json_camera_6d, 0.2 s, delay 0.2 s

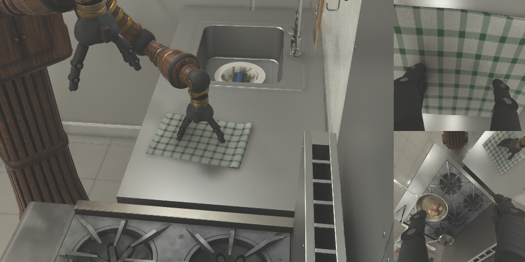R -209 -133 1174, 4 77 64, 80 -41 43, 126, tips 0 -75 145, 23 74 147, 0 74 147, -23 74 147. L 15 17 1836, 4 77 64, 96 15 -24, 126, tips 0 76 145, 23 -74 146, 0 -74 146, -23 -74 146. Camera 1225, -4 -77 -64
{"right": {"position": [-0.209, -0.133, 1.174], "rotation": [-0.595, -0.496, 0.632, 0.803, -0.409, 0.434], "gripper": 0.126, "thumb": [0.000, -0.075, 0.145], "index": [0.023, 0.074, 0.147], "middle": [0.000, 0.074, 0.147], "ring": [-0.023, 0.074, 0.147]}, "left": {"position": [0.015, 0.017, 1.836], "rotation": [0.282, -0.625, 0.728, 0.958, 0.151, -0.242], "gripper": 0.126, "thumb": [0.000, 0.076, 0.145], "index": [0.023, -0.074, 0.146], "middle": [0.000, -0.074, 0.146], "ring": [-0.023, -0.074, 0.146]}}

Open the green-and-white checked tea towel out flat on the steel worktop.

{"right": {"position": [-0.208, -0.133, 1.174], "rotation": [-0.595, -0.496, 0.632, 0.802, -0.409, 0.434], "gripper": 0.126, "thumb": [0.000, -0.075, 0.145], "index": [0.023, 0.074, 0.147], "middle": [0.000, 0.074, 0.147], "ring": [-0.023, 0.074, 0.147]}, "left": {"position": [0.009, 0.031, 1.824], "rotation": [-0.005, -0.641, 0.768, 0.999, -0.035, -0.022], "gripper": 0.126, "thumb": [0.000, 0.076, 0.145], "index": [0.023, -0.074, 0.147], "middle": [0.000, -0.074, 0.147], "ring": [-0.023, -0.074, 0.147]}}
